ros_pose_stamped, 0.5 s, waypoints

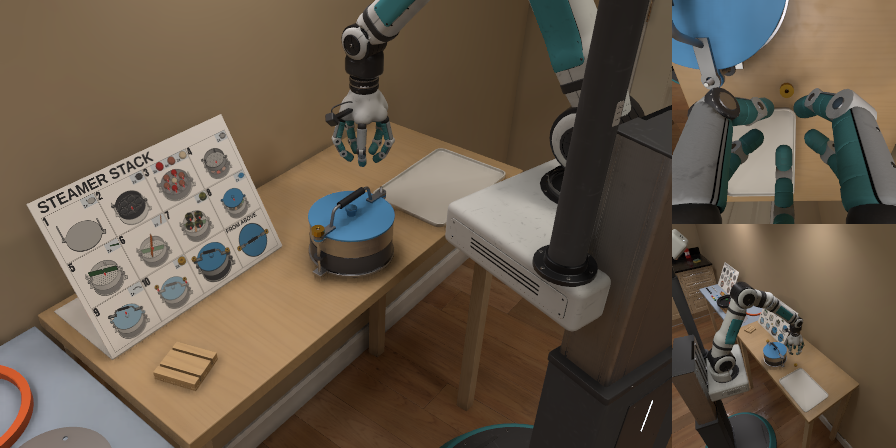R 523 127 1030, 0 0 -100, 77 -64 -1, 42, tips 0 -29 146, 27 -9 146, 17 24 146, -17 23 146, -28 -9 146. Base. Camera -522 874 1763, 68 -44 -58, -55 -83 -2
pose: {position: {x: 0.5228, y: 0.1273, z: 1.0296}, orientation: {x: -0.905, y: -0.425, z: 0.001, w: 0.003}}
gripper: {position: 0.0418}
thumb: {thumb_x: 0.0000, thumb_y: -0.0288, thumb_z: 0.1463}
index: {index_x: 0.0273, index_y: -0.0093, index_z: 0.1461}
middle: {middle_x: 0.0171, middle_y: 0.0237, middle_z: 0.1459}
ring: {ring_x: -0.0170, ring_y: 0.0232, ring_z: 0.1464}
little: {little_x: -0.0278, little_y: -0.0088, little_z: 0.1464}
base: {forward: 0.0000, left: 0.0000, turn_left: 0.000}

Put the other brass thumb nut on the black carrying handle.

pose: {position: {x: 0.5314, y: 0.1151, z: 0.9268}, orientation: {x: -0.768, y: -0.640, z: 0.000, w: 0.001}}
gripper: {position: 0.0417}
thumb: {thumb_x: 0.0000, thumb_y: -0.0280, thumb_z: 0.1461}
index: {index_x: 0.0268, index_y: -0.0093, index_z: 0.1462}
middle: {middle_x: 0.0170, middle_y: 0.0236, middle_z: 0.1460}
ring: {ring_x: -0.0169, ring_y: 0.0232, ring_z: 0.1464}
little: {little_x: -0.0282, little_y: -0.0090, little_z: 0.1465}
base: {forward: -0.0001, left: 0.0001, turn_left: 0.000}
